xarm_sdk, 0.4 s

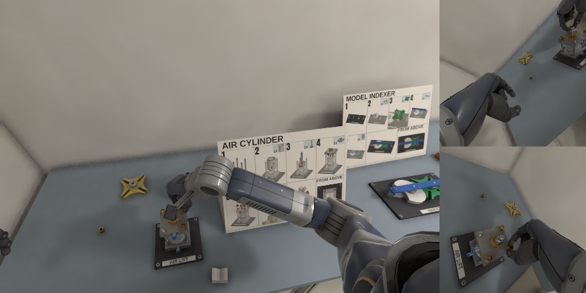R 473 -28 129, 0 0 -100, 84 54 0, 0, tips 14 36 124, 19 58 125, 6 44 66, -10 40 59, -21 40 53. L 397 334 232, 0 0 -100, -94 34 -1, 12, tips 15 -28 124, 15 -66 125, 7 -44 74, -10 -40 66, -21 -39 60. Base. Head -18 42. Camera 112 -24 673, 71 -23 -67, -31 -95 0
right.set_servo_cartesian([473.1, -28.5, 129.1, -179.9, -0.2, 122.8])
right.set_gripper_position(0)
right.move_thumb(14.3, 36.2, 123.7)
right.move_index(18.6, 57.8, 124.8)
right.move_middle(6.3, 44.1, 66.2)
right.move_ring(-9.8, 40.3, 58.8)
right.move_little(-21.5, 40.3, 53.5)
left.set_servo_cartesian([397.2, 333.8, 232.2, -179.7, 0.0, -110.0])
left.set_gripper_position(105)
left.move_thumb(15.1, -28.0, 124.2)
left.move_index(15.0, -65.8, 125.4)
left.move_middle(6.6, -43.8, 74.0)
left.move_ring(-9.9, -40.2, 65.9)
left.move_little(-21.4, -39.3, 59.7)
base.move(0.0, 0.0, 0.0)
head.move(-17.9, 42.0)

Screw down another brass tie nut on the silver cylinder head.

right.set_servo_cartesian([473.4, -27.8, 129.8, -180.1, -0.1, 78.6])
right.move_thumb(20.4, 50.3, 119.1)
right.move_index(17.9, 44.5, 120.0)
right.move_middle(6.3, 45.1, 62.4)
right.move_ring(-9.8, 41.8, 55.9)
right.move_little(-21.6, 41.8, 51.3)
left.set_servo_cartesian([397.5, 334.4, 231.9, -179.7, 0.0, -110.1])
left.set_gripper_position(98)
left.move_thumb(15.4, -27.7, 124.2)
left.move_index(14.7, -65.7, 125.3)
left.move_middle(6.6, -43.2, 73.7)
left.move_ring(-9.9, -40.1, 65.7)
left.move_little(-20.9, -39.2, 59.1)
base.move(-0.1, -0.1, 0.0)
head.move(-17.8, 42.0)
